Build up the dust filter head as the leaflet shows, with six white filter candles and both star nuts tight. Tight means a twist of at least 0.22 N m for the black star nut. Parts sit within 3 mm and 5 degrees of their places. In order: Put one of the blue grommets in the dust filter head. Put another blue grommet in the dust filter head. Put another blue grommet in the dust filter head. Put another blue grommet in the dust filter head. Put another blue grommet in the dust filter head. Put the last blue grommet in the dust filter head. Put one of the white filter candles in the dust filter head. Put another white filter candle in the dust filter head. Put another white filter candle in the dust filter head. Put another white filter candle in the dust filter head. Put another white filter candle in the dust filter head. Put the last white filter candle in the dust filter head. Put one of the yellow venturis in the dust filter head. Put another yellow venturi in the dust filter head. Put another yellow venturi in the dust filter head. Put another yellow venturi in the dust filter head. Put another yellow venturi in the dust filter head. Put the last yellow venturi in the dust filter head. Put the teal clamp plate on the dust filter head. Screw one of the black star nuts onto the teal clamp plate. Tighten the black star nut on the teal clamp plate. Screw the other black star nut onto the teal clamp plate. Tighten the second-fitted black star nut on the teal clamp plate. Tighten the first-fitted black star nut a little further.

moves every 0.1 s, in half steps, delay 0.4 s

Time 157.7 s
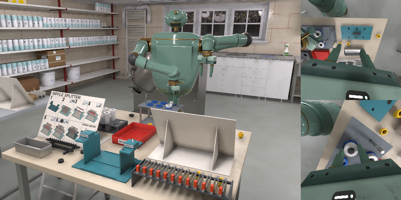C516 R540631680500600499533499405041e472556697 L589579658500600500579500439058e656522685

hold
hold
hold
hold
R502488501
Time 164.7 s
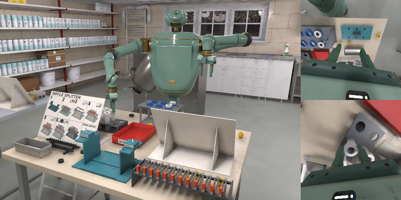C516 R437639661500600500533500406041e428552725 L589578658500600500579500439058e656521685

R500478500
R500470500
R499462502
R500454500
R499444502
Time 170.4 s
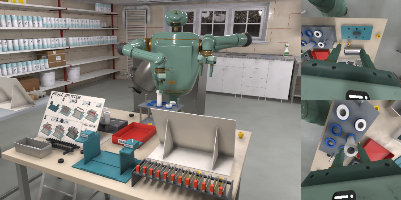C516 R515609671500600500533500405041e452539702 L589578658500600500579500439058e656521685

R499510502
R500510503
R502510501
R500510500
R500510500
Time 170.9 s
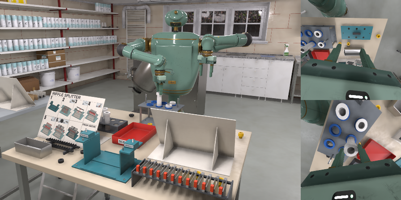C516 R515612671500600500533500405041e452541702 L589578658500600500579500439058e656521685

R500510500
R499510502
R499510502
R499508502
R502508501
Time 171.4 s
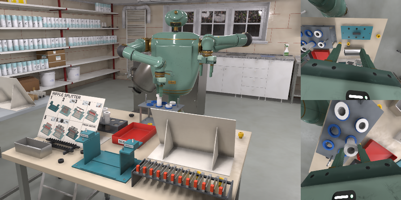C516 R516615671500600500533500405041e452543702 L589578658500600500579500439058e656521685

R502510501
R502512501
R500512500
R499510502
R499508502
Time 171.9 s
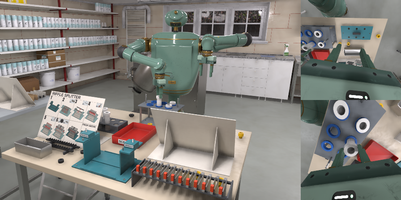C516 R515618671500600500533500405041e453544702 L589578658500600500579500439058e656521685

R500510503
R500510503
R500510503
R499510502
R500510503
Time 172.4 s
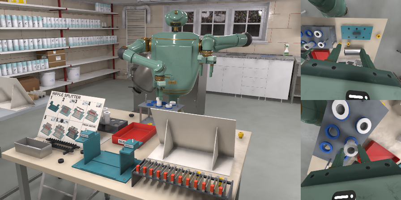C516 R515621671500600500533500405041e453546702 L589578658500600500579500439058e656521685

R500510503
R500510503
R500510503
R500512503
R499512502
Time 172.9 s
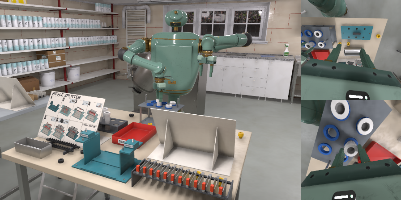C516 R515625671500600500533500405041e453548702 L589578658500600500579500439058e656521685

R499512502
R499510502
R500510500
R500510500
R500510500
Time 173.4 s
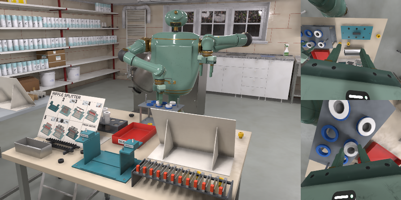C516 R515628671500600500533500405041e454550703 L589578658500600500579500439058e656521685

R502510501
R502510501
R502510501
R500500500
hold
